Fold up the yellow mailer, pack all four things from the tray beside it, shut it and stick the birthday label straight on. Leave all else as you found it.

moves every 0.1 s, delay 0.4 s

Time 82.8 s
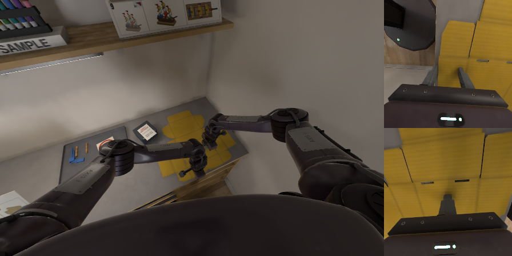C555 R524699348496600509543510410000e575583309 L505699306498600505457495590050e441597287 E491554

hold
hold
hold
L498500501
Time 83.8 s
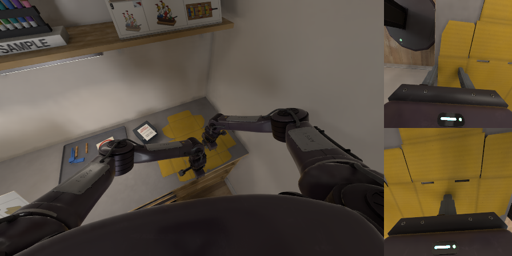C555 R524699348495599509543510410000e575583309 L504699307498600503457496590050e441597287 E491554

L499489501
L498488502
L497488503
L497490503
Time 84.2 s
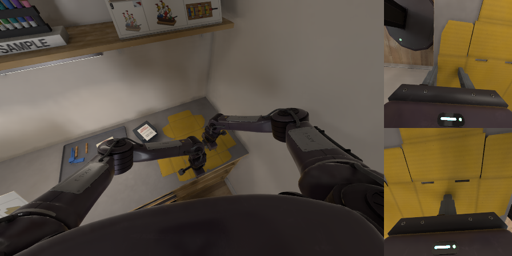C555 R524699348495599509543510410000e576583308 L504697307498600504457496590050e441595288 E491554

L497492503
L497493503
L498494503
hold
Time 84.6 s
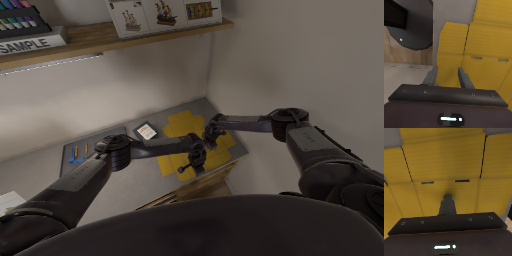C555 R524699348495599509543510410000e576583308 L504692309498600504457496590050e439593289 E491554

hold
L499499499
hold
L500499499501500500500
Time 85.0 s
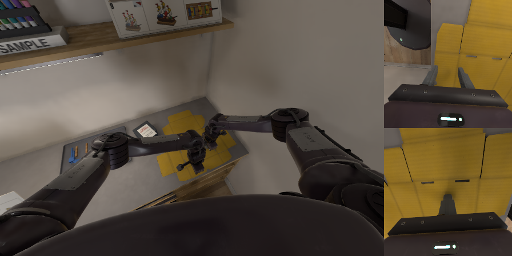C555 R524699348495599509543510410000e576583308 L503689310498600504457496590050e438592290 E491554

R501503495 L502498494504500501500
R501503493 L504497489507501503500
R502503491 L505497487508501504500
R503503489 L504497488508500504500
R504503489 L504496488508500504500
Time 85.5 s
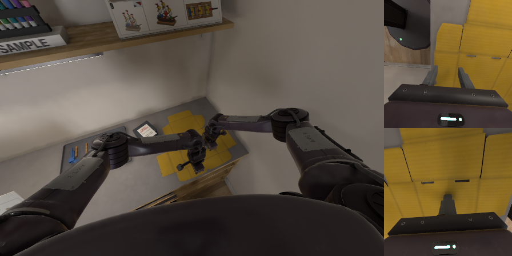C555 R524699348495599509543511410000e576583308 L503689309497600506457493590050e438592289 E491554

R504503489 L505496488509501504500
R504503489 L504500488510501504500
R503503488 L504504488510500505500
R503503488e500499500 L504505488510500505500
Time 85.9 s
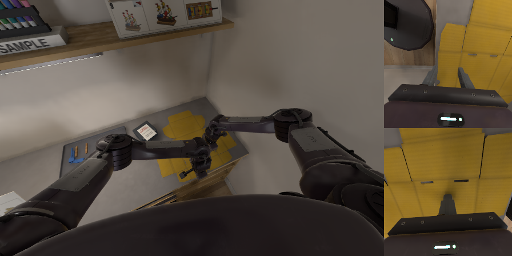C555 R524699346495599510543511410000e577583308 L505688305492598517458481589050e441593289 E491554

R503503489e500499501 L504504489511500505500
R503503489 L504504489511500505500
R503503489 L504504490510500504500
L502502493506500503500
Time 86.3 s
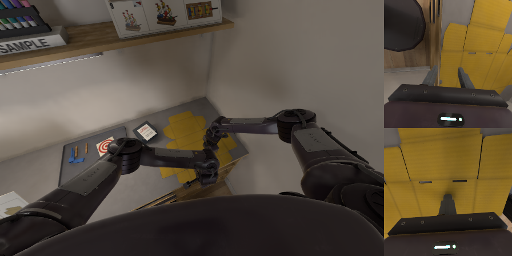C555 R526699343495599510543511410000e580583307 L507688300485594531460466585050e448595287 E491554

R501503494 L500500497
hold
hold
L498506502
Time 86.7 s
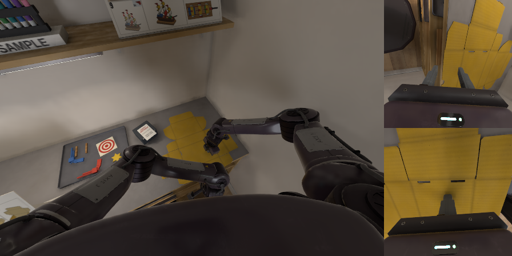C555 R526698340495599510543511410000e581582307 L509690296479587545464450579050e458600282 E491554

L496512505e492504498
L495514507e488507496
L495513507e489506497
L496509506e492504498
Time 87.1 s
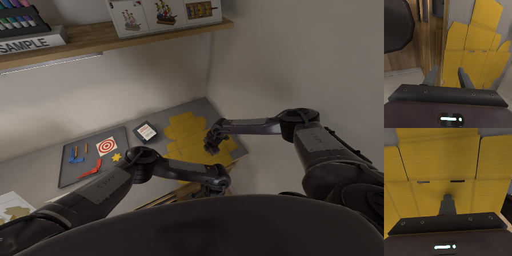C555 R526699340495599510543511410000e581582307 L509691296479587545464450579050e459600282 E491554

L498505505e494502500
L498504504
L497503503
L498501502
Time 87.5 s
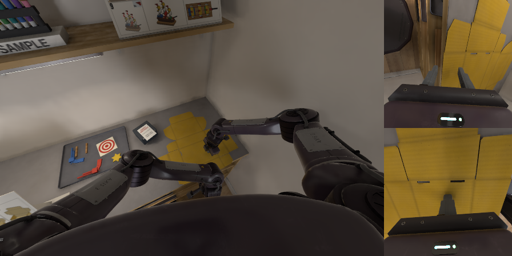C555 R527699340495599510543511410000e581582307 L507697300479587545464450579050e455603280 E491554

L499500502
L499499502
L498499502
hold
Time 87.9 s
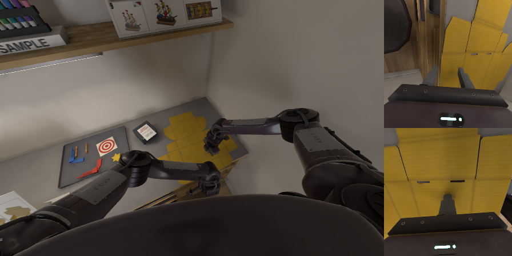C555 R526699340495599510543511410000e581582307 L507699301479587545464450579050e454603280 E491554

L499498500
L499497499
L499496500
L499494500
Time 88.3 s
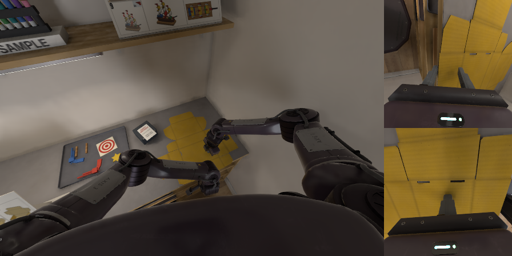C555 R526699340495599510543511410000e581582307 L506699303479587545464450579050e453603281 E491554

L499491501
L499489502
L498488503
L497486505
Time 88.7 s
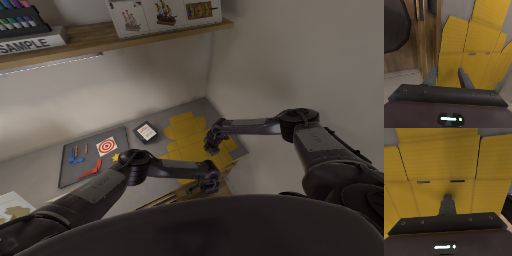C555 R526699340495599510543511410000e581582307 L506697303479587545464450579050e453602281 E491554

L496485507
L495484510
L494484511
L496489508
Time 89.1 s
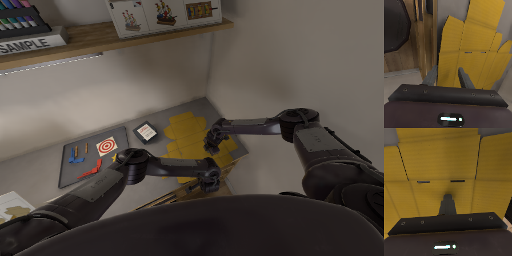C555 R526699340495599510543511410000e581582307 L506693303479587545464451579051e452602282 E491554

hold
hold
hold
L499500502
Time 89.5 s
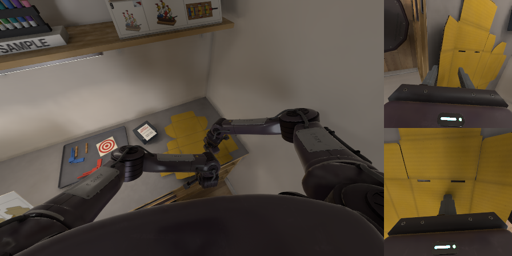C555 R526699340495599510543511410000e581582307 L504687307479587544464451579051e449600284 E491554

L498501503
L498501504
L498502504
L497505505502501500500
L496507505503503500500
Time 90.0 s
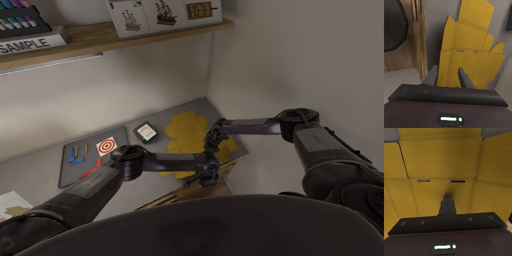C555 R526699340495599510543511410000e581582307 L504687308479587545464451579051e449600284 E491554

L496507505503504501500
L496507505503503501500
L497504503502502500500
L498501502
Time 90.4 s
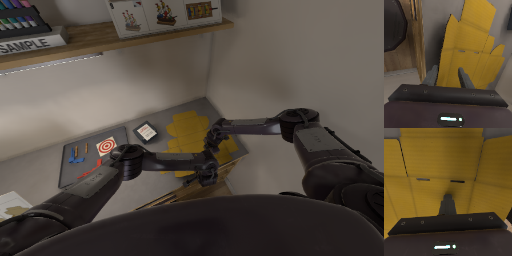C555 R526699340495599510543511410000e581582307 L503689309479587545465450579051e448599284 E491554

hold
hold
L499499501501500500460
L499499501501500500460
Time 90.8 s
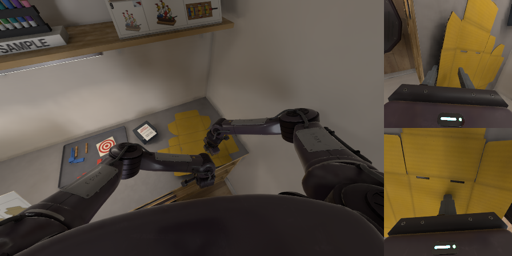C555 R526699340495599510543511410000e581582307 L502691311481585549469447579051e447598285 E491554

L499499500501499500460
hold
L499499501500500500460
L499499501500500500466
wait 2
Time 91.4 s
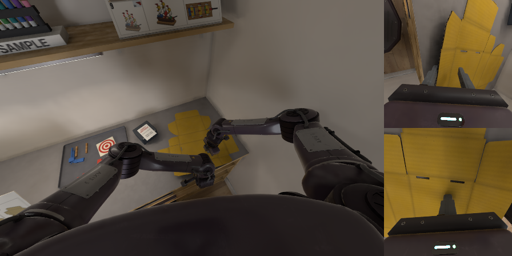C555 R526699340495599510543511410000e581582307 L502692311481585549469447579048e447598285 E491554

hold
hold
hold
hold
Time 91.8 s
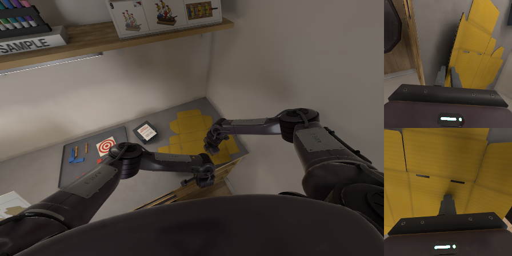C555 R526699340495599510543511410000e581582307 L502691311481585550470447579010e447598285 E491554

R500498497
R500494498
R499490501
R499489502
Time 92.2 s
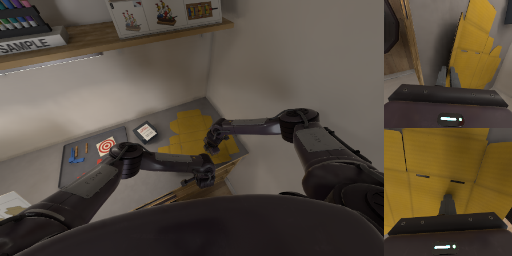C555 R526699340495599510543511410000e581582307 L502691311480584551471445579008e448598285 E491554

R499493501
hold
hold
hold
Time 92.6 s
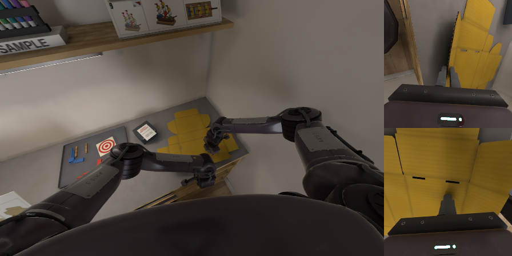C555 R526696340496599509543510410000e582580307 L502691311479583551471445578008e448599285 E491554

R499499499
hold
R498498499
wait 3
R500496499 L500499496497499497500
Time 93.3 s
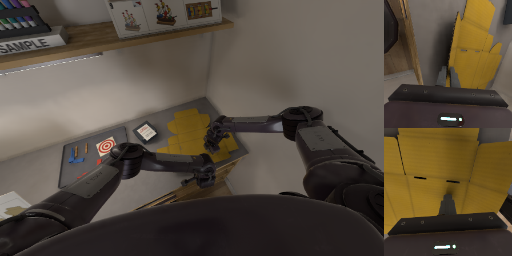C555 R526695341496599509543510410000e582580307 L502691311479583551471445578008e448599285 E491554

R500491499 L500495496496499497500
R499489499 L500492497495498497500
R499490499 L499492496495499497500
R500494499 L499495494492499496500e490493506
R500497499 L499497492489499495500
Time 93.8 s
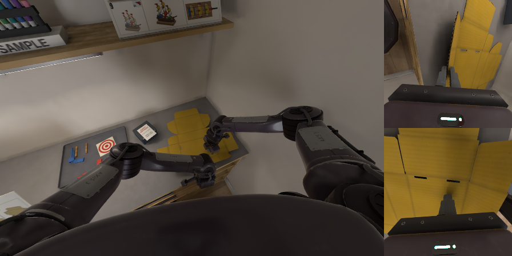C555 R526694341495599509543510410000e583579307 L502690311480584551471445579006e447598285 E491554

L499497491488499494500
L499497491489499494500
L499498492489499494500
L499499491489499494500
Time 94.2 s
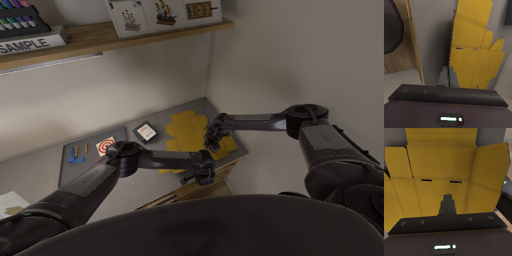C555 R526691341495599509543510410000e584578307 L502687310481587545469451582003e445597286 E491554

L499499492489498494500
L498499492488498494500
L498500492488499494500
L498500492489499494500
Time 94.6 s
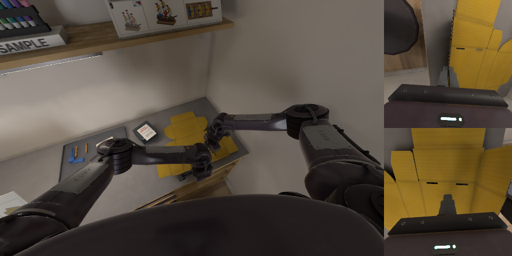C555 R526691341496599509543510410000e584578307 L502686307487594530466467588003e440596287 E491554

L498500492489499494500
L498500493489499494500
L499501496489499494500
L499501498489499494500
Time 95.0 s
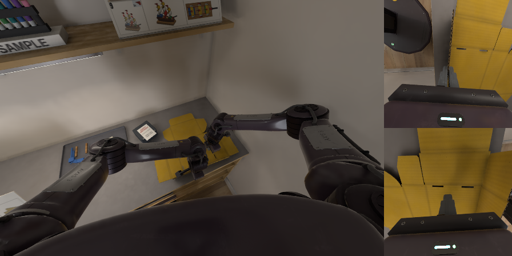C555 R526691340496599509543510410000e584578307 L501685304494599512463487592003e434595287 E491554

L498501500489499494500e497494504
L498502500489499495500e499490506
L498502500490500495500e501494504
L498501499490500495500
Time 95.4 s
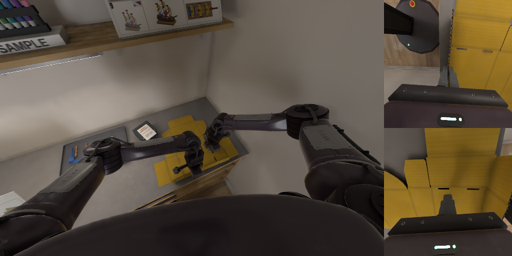C555 R526691340496599509543510410000e584578307 L501685302501600496462504592003e432595286 E491554

hold
L499500498498499498500
L499500498
hold
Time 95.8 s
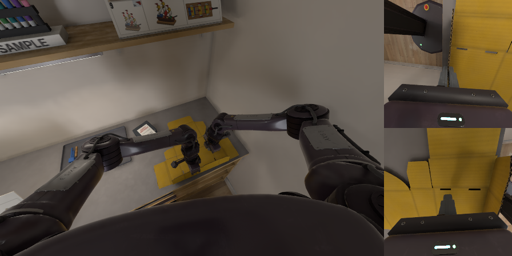C555 R526691340496599509543510410000e584578307 L500686303507598482463519591003e432593288 E491554

L499500499500500499540
L499500498500500499540
L499500498499500500540
L499500499499499500540
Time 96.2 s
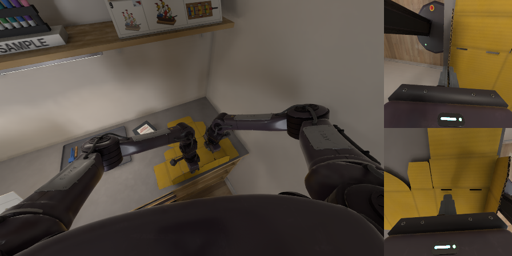C555 R526690340496599509543510410000e584578307 L500686303510597477463525589002e432593288 E491554

L499500499500499499540
L499500499500500499540
L499499499500500499540
L500499499500500500540
L500499499500500500500
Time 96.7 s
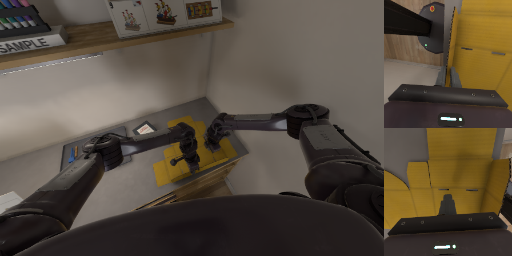C555 R526691340495599509543510410000e584578307 L500686303510597476462525589025e432593288 E491554

hold
hold
hold
hold
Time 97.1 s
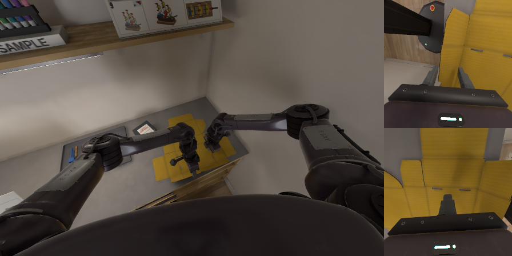C555 R526690340496599509543510410000e584578307 L500686303510597476463526589057e432593288 E491554

hold
R494493491502502501540 L491492498504499498500
R489487482503503502540 L483484497509497496500
R486486478504504501540 L479480496511496495500
R486487478504504501540 L480480495510497494500
R486486479504504502534 L481480496509497494500
